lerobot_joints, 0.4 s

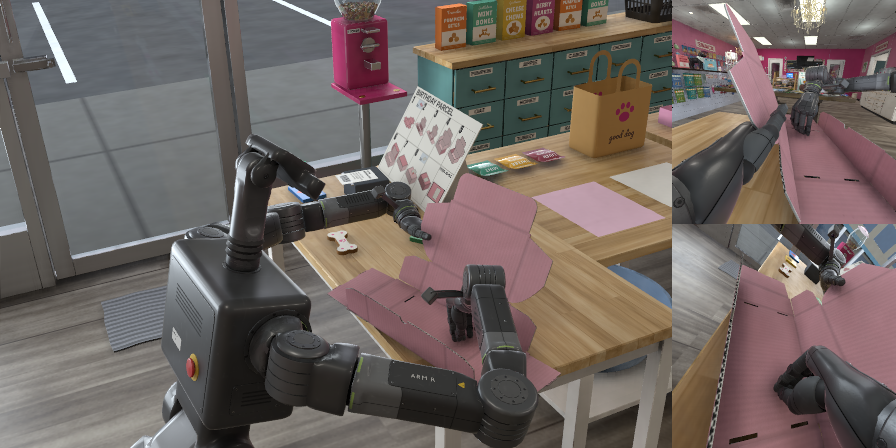R joints 90 39 -73 103 87 -63 -10, 524 -57 787, 1 0 -100, 33 94 0, 0, tips 13 48 122, 21 50 125, 4 51 124, -12 51 121, -28 53 109. L joints 86 38 -66 54 142 -88 -43, 574 172 834, -52 -54 -66, -43 83 -34, 31, tips 64 -102 70, 25 -144 97, 4 -154 102, -18 -142 101, -40 -123 85. Torso joints 130. Base. Camera -290 -1135 1738, 40 80 -45, 88 -47 -5
{"right_j1.pos": 90.2, "right_j2.pos": 39.1, "right_j3.pos": -72.8, "right_j4.pos": 103.3, "right_j5.pos": 86.6, "right_j6.pos": -63.3, "right_j7.pos": -9.8, "right_grip.pos": 0, "right_thumb_x.pos": 12.9, "right_thumb_y.pos": 47.5, "right_thumb_z.pos": 121.9, "right_index_x.pos": 21.0, "right_index_y.pos": 49.7, "right_index_z.pos": 125.2, "right_middle_x.pos": 4.3, "right_middle_y.pos": 50.8, "right_middle_z.pos": 124.5, "right_ring_x.pos": -12.2, "right_ring_y.pos": 50.7, "right_ring_z.pos": 121.4, "right_little_x.pos": -27.9, "right_little_y.pos": 52.7, "right_little_z.pos": 108.8, "left_j1.pos": 86.3, "left_j2.pos": 38.3, "left_j3.pos": -65.6, "left_j4.pos": 53.9, "left_j5.pos": 142.2, "left_j6.pos": -87.8, "left_j7.pos": -42.6, "left_grip.pos": 33, "left_thumb_x.pos": 64.3, "left_thumb_y.pos": -102.2, "left_thumb_z.pos": 69.6, "left_index_x.pos": 24.5, "left_index_y.pos": -143.5, "left_index_z.pos": 96.8, "left_middle_x.pos": 4.5, "left_middle_y.pos": -153.6, "left_middle_z.pos": 102.1, "left_ring_x.pos": -17.6, "left_ring_y.pos": -141.8, "left_ring_z.pos": 101.4, "left_little_x.pos": -39.9, "left_little_y.pos": -122.7, "left_little_z.pos": 84.7, "t1.pos": 129.8, "forward.pos": 0.0, "left.pos": 0.0, "turn_left.pos": 0.0}

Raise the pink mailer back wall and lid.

{"right_j1.pos": 89.2, "right_j2.pos": 39.1, "right_j3.pos": -73.2, "right_j4.pos": 103.0, "right_j5.pos": 85.9, "right_j6.pos": -62.6, "right_j7.pos": -10.2, "right_grip.pos": 0, "right_thumb_x.pos": 19.1, "right_thumb_y.pos": 73.5, "right_thumb_z.pos": 107.3, "right_index_x.pos": 19.0, "right_index_y.pos": 31.9, "right_index_z.pos": 116.7, "right_middle_x.pos": 5.1, "right_middle_y.pos": 43.1, "right_middle_z.pos": 121.0, "right_ring_x.pos": -12.2, "right_ring_y.pos": 51.3, "right_ring_z.pos": 121.1, "right_little_x.pos": -27.8, "right_little_y.pos": 52.6, "right_little_z.pos": 108.8, "left_j1.pos": 86.1, "left_j2.pos": 38.1, "left_j3.pos": -65.6, "left_j4.pos": 53.5, "left_j5.pos": 142.2, "left_j6.pos": -87.9, "left_j7.pos": -42.8, "left_grip.pos": 33, "left_thumb_x.pos": 60.3, "left_thumb_y.pos": -101.1, "left_thumb_z.pos": 75.2, "left_index_x.pos": 29.6, "left_index_y.pos": -143.4, "left_index_z.pos": 97.0, "left_middle_x.pos": 4.3, "left_middle_y.pos": -153.1, "left_middle_z.pos": 101.7, "left_ring_x.pos": -18.1, "left_ring_y.pos": -145.0, "left_ring_z.pos": 97.3, "left_little_x.pos": -39.9, "left_little_y.pos": -122.7, "left_little_z.pos": 84.7, "t1.pos": 129.7, "forward.pos": -0.2, "left.pos": -0.2, "turn_left.pos": 0.0}
